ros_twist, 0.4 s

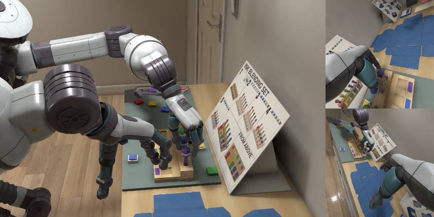R 499 -637 291, 0 0 -100, 87 50 0, 119, tips 21 -14 152, 30 130 154, 6 130 155. L 703 -325 110, 2 -2 -100, -57 82 -3, 21, tips 21 -29 153, 22 -87 155, 9 -54 89. Base. Camera 443 -1235 763, 18 86 -48, 98 -22 -3

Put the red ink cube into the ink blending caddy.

right_twist: {linear: {x: 0.000, y: 0.000, z: 0.000}, angular: {x: 0.00, y: 0.00, z: 0.00}}
right_gripper: {position: 0.119}
right_thumb: {thumb_x: 0.000, thumb_y: 0.000, thumb_z: 0.000}
right_index: {index_x: 0.000, index_y: 0.000, index_z: 0.000}
right_middle: {middle_x: 0.000, middle_y: 0.000, middle_z: 0.000}
left_twist: {linear: {x: 0.003, y: 0.005, z: 0.045}, angular: {x: 0.00, y: 0.00, z: 0.00}}
left_gripper: {position: 0.021}
left_thumb: {thumb_x: 0.000, thumb_y: 0.000, thumb_z: 0.000}
left_index: {index_x: 0.000, index_y: 0.000, index_z: 0.000}
left_middle: {middle_x: -0.002, middle_y: -0.002, middle_z: 0.003}
cmd_vel: {linear: {x: 0.000, y: 0.000}, angular: {z: 0.000}}
